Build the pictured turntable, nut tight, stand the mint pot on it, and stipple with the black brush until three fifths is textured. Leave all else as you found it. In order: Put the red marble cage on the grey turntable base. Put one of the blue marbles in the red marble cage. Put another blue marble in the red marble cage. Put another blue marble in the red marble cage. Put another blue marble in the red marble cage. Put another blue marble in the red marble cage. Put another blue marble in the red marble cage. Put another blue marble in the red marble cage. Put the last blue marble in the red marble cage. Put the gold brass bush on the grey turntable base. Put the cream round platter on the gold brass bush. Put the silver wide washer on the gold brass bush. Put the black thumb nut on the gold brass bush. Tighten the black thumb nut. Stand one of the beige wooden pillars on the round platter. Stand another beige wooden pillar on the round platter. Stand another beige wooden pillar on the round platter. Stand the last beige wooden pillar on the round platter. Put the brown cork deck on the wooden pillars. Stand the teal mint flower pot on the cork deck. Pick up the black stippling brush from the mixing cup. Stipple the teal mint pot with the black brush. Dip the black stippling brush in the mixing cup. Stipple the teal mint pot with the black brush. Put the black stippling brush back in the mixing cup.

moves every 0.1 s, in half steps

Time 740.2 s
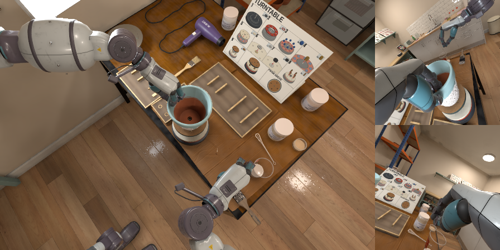C570 R539676281544578545565438544000t521556652i534564654m508563654e544652138 L479672343513599495409514539000t522452652i535433654m509433654e341602337

hold
hold
hold
hold
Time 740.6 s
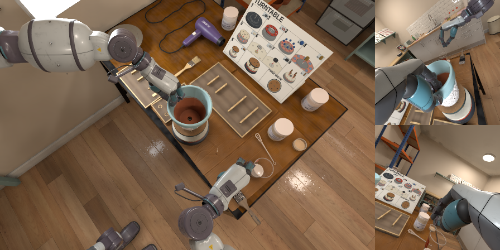C570 R539676281544578545565438544000t521556652i534564654m508563654e544652138 L479672343513599495409514539000t522452652i535433654m509433654e341602337

hold
hold
hold
hold
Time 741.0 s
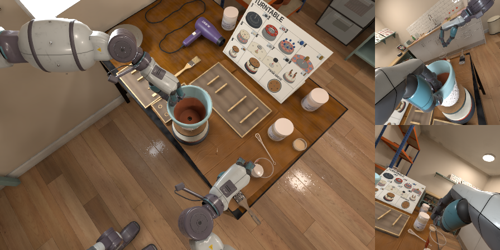C570 R539676281544578545565438544000t521556652i534564654m508563654e544652138 L479672343513599495409514539000t522452652i535433654m509433654e341602337

Lt502484494i498507497
hold
hold
hold
